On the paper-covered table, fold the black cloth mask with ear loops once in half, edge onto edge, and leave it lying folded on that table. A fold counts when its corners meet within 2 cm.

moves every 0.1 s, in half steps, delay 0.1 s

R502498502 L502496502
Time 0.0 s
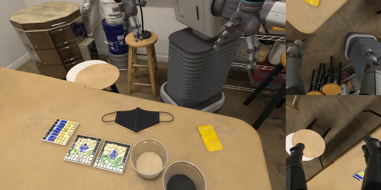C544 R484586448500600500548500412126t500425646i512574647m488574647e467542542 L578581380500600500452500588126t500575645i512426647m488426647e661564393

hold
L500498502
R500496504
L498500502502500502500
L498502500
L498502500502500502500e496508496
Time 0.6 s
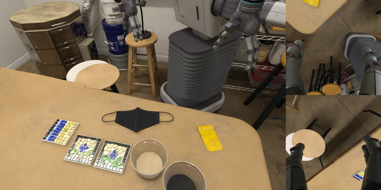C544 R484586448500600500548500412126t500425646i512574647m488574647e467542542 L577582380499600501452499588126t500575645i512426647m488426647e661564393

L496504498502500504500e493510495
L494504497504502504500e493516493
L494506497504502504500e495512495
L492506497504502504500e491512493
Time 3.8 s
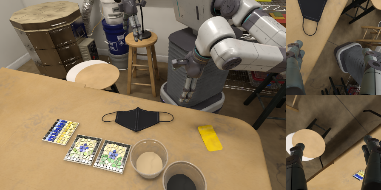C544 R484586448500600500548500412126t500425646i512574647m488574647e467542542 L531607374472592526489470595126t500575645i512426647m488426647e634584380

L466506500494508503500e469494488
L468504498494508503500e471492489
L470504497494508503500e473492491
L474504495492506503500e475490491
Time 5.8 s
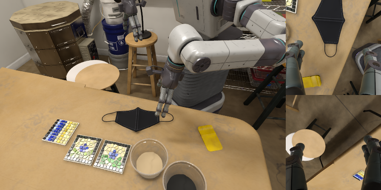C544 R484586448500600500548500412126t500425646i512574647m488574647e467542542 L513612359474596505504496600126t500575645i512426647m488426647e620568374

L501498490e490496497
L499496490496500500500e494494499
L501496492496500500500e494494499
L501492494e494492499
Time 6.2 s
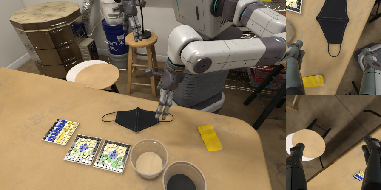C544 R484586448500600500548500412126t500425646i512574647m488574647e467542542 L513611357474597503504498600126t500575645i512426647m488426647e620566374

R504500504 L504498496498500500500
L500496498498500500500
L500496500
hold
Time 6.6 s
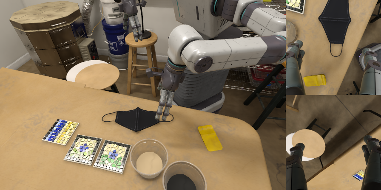C544 R484586448500600500548500412126t500425646i512574647m488574647e467542542 L513612356474597501504500600126t500575645i512426647m488426647e620566374

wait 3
L502494504
L501492506
hold
hold
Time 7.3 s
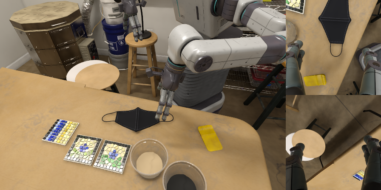C544 R484586448500600500548500412126t500425646i512574647m488574647e467542542 L513611356474597501504500600126t500575645i512426647m488426647e620566374

hold
L502502500t500495500i500505500m500505500
L504508500498500496500t500489500i500511500m500511500
L504514498499500494500t500488500i500512500m500512500
L502516498499502494500t500490500i500511500m500511500
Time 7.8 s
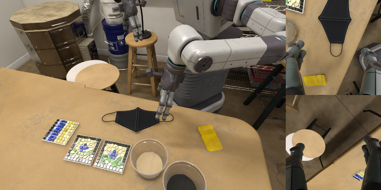C544 R484586448500600500548500412126t500425646i512574647m488574647e466542542 L513612356475597501504500600122t500570646i512431647m488431647e620566374

L504518496499502494500t500492500i500511500m500511500
L504518496499500494500t500494500i500511500m500511500
L504518498499500494500t500495500i500511500m500511500
L504520498499500492500t500494500i500511500m500511500
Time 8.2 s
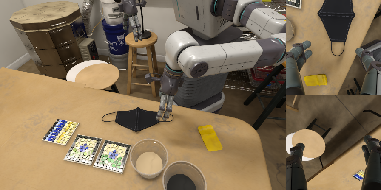C544 R484586448500600500548500412126t500425646i512574647m488574647e467542542 L514617355481598501505500600094t500558646i512447647m488447647e618567374

L502520498499500492500t500493500i500511500m500511500
L502520498499500494500t500492500i500511500m500511500
L502518500499500494500t500492500i500512500m500512500
L504518500501500494500t500491500i500512500m500512500
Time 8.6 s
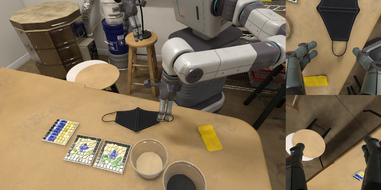C544 R484586448500600500548500412126t500425646i512574647m488574647e467542542 L515622354486599500505500600073t500550646i512459647m488459647e615568373

L502518500501500492500t500491500i500512500m500512500
L502520500499500492500t500491500i500512500m500512500
L500520500499500494500t500491500i500513500m500513500
L502520500499500494500t500488500i500507500m500507500
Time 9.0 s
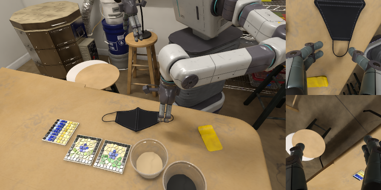C544 R484586448500600500548500412126t500425646i512574647m488574647e467542542 L515626353491600501505500600052t500541646i512471647m488471647e613568373

L502518500499500494500t500488500i500506500m500506500
L502518502499500492500t500487500i500504500m500504500
L500518502499500494500t500493499i500502499m500502499
L500520502499500494500t500491497i500509497m500509497
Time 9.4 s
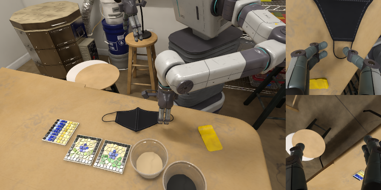C544 R484586448500600500548500412126t500425646i512574647m488574647e467542542 L515631353495600500505500600030t500528646i512480647m488480647e611570373

L502516502499500494500t500497500i500501500m500501500
L502510502t500496499i500502500m500502500
Lt500488497i500507498m500507498
Lt500500501i500499500m500499500
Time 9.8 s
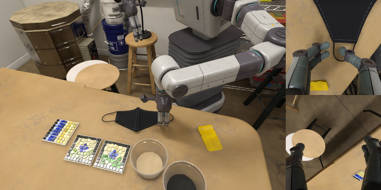C544 R484586448500600500548500412126t500425646i512574647m488574647e467542542 L515635353499600500505500600020t500521645i512484646m488484646e608571373

Lt500501501i500497501m500497501
hold
hold
L498500504500500498500
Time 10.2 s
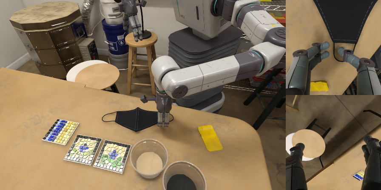C544 R484586448500600500548500412126t500425646i512574647m488574647e467542542 L515635353499600500505500600018t500519645i512483646m488483646e608571373

L498502504
L498506504
L500506502
L500508502
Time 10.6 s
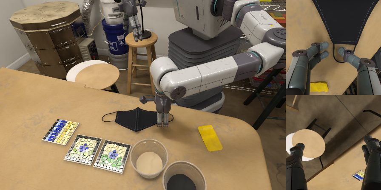C544 R484586448500600500548500412126t500425646i512574647m488574647e467542542 L515637353500600500505500600020t500519645i512482647m488482647e607571373

L500508502e488498501
L500508504
L502496502
L502496502
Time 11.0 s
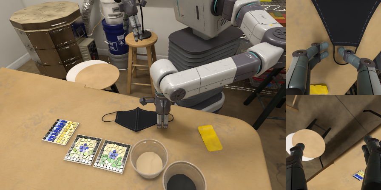C544 R484586448500600500548500412126t500425646i512574647m488574647e467542542 L515638353500600500505500600019t500519645i512482647m488482647e607570373

hold
hold
hold
hold
Lt500498500i500503500m500503500
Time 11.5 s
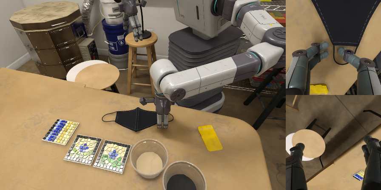C544 R484586448500600500548500412126t500425646i512574647m488574647e467542542 L515638353500600500505500600020t500519645i512482647m488482647e607570373

Lt500496500i500505500m500505500
Lt500496500i500505500m500505500
Lt500496500i500505500m500505500
Lt500496500i500505500m500505500
Lt500496500i500505500m500505500
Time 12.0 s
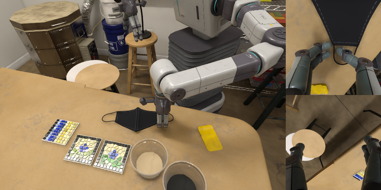C544 R484586448500600500548500412126t500425646i512574647m488574647e467542542 L515638353500600500505500600009t500514645i512488647m488488647e607570373

Lt500496500i500505500m500505500
Lt500496500i500505500m500505500
Lt500496500i500505500m500505500
Lt500496500i500505500m500505500
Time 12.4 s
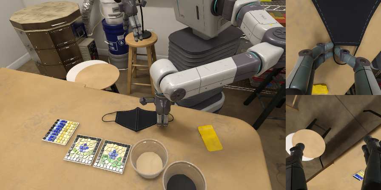C544 R484586448500600500548500412126t500425646i512574647m488574647e467542542 L515638353500600500505500600000t500510645i512493647m488493647e607570373

Lt500496500i500506500m500506500
Lt500495500i500506500m500506500
Lt500494499i500505499
Lt500497499i500503499m500503499
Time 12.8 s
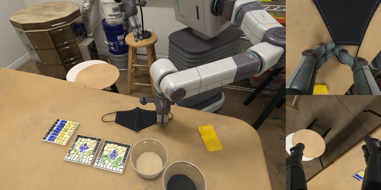C544 R484586448500600500548500412126t500425646i512574647m488574647e467542542 L515638353500600500505500600000t500509647i512496648m488496648e607570373

Lt500495498i500505498m500505498
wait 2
Li500505498m500505498
L502496504
L502484504
L500466504
L490444503498500502500
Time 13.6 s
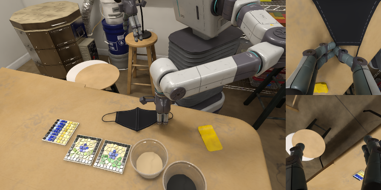C544 R484586448500600500548500412126t500425646i512574647m488574647e467542542 L515636353500600500505500600000t500508647i512497648m488497648e607570373

L480430502494500501500
L462422502492500499500
L443422503490500497500
L427434504490500497500
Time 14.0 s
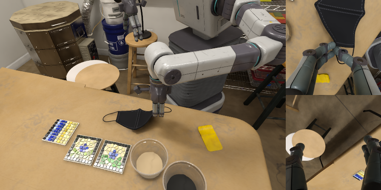C544 R484586448500600500548500412126t500425646i512574647m488574647e467542542 L509623353500600496505504600000t500508647i512497648m488497648e604567373

L419452505490500499500
L413474504490500499500
L413492506490500499500
L421512505490500499500
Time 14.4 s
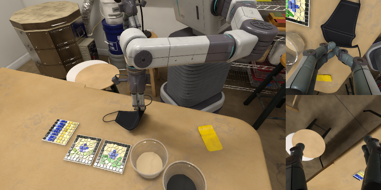C544 R484586448500600500548500412126t500425646i512574647m488574647e467542542 L490615353502599489505511599000t500508647i512497648m488497648e581564376

L433520502492500499500
L461516504494500499500
hold
hold
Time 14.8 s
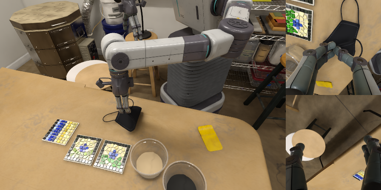C544 R484586448500600500548500412126t500425646i512574647m488574647e467542542 L480619353503599485505515599000t500508647i512497648m488497648e572564380

hold
hold
hold
hold
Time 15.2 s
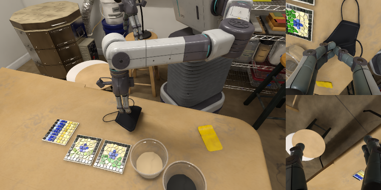C544 R484586448500600500548500412126t500425646i512574647m488574647e467542542 L480618353503599485505515599000t500508647i512497648m488497648e572564380

hold
L502496502
hold
L492502503500506500500
L477510503498516498500
L470516502498522496500
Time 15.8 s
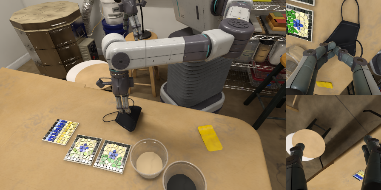C544 R484586448500600500548500412126t500425646i512574647m488574647e467542542 L480619353502599485507515599000t500508647i512497648m488497648e571564380

L468516502498524496500
L467524504499516494500
L467538508497508492500
L471546511497502492500
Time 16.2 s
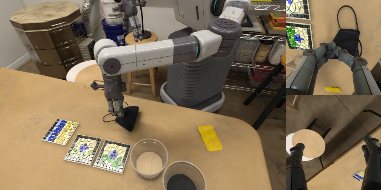C544 R484586448500600500548500412126t500425646i512574647m488574647e467542542 L472625353505599484522514596000t500508647i512497648m488497648e560566386

L475546509497500492500
L483542506497500494500
L491534505
L500522504498500498500
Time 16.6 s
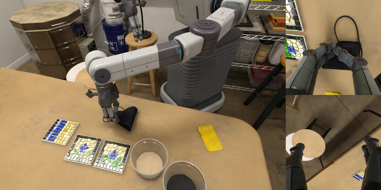C544 R484586448500600500548500412126t500425646i512574647m488574647e467542542 L467635354510598482523515596000t500508647i512497648m488497648e551570393

hold
hold
hold
hold
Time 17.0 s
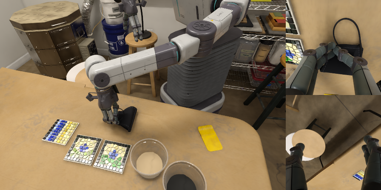C544 R484586448500600500548500412126t500425646i512574647m488574647e467542542 L467637354511598482524515596000t500508647i512497648m488497648e550570394

L500496496t500496498i500504498m500504498
L501494490t500502499i500496499m500497499
L501494490t500511499i500486499m500486499
L501494492t500516499i500480499m500480499
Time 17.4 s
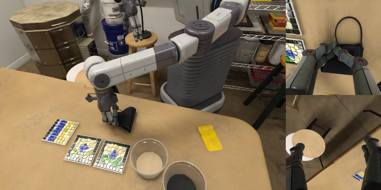C544 R484586448500600500548500412126t500425646i512574647m488574647e467542542 L466637352511598482523515596000t500509646i512496647m488496647e549570395

L500494496t500516500i500481500m500481500
L502492498t500509500i500489500m500489500
L502486500
L504476502
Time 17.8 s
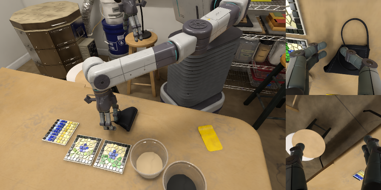C544 R484586448500600500548500412126t500425646i512574647m488574647e467542542 L466636350511598482523515596030t500525646i512477647m488477647e548570396

L505464509500500502500
L507452509500500504500
L511432511501500508500
L515414510503500512500
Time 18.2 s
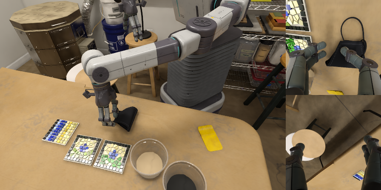C544 R484586448500600500548500412126t500425646i512574647m488574647e467542542 L467627352508598482523515596031t500525646i512477647m488476647e552566392

L521404507504498515500
L525410507504500515500
L519442506503500510500
L507476505
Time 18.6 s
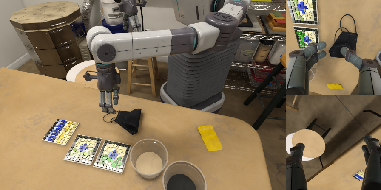C544 R484586448500600500548500412126t500425646i512574647m488574647e467542542 L470610352498599484521516596031t500525646i512477647m488476647e563560384

hold
hold
hold
hold
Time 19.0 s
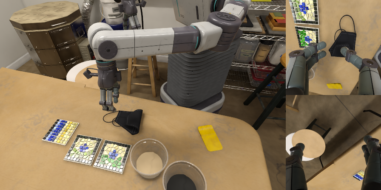C544 R484586448500600500548500412126t500425646i512574647m488574647e467542542 L470610352498599485521515597031t500525646i512477647m488476647e563560385

hold
hold
L506516497504498498500t500499500i500501500m500502500
L511536491506494499500t500495500i500505500m500505500
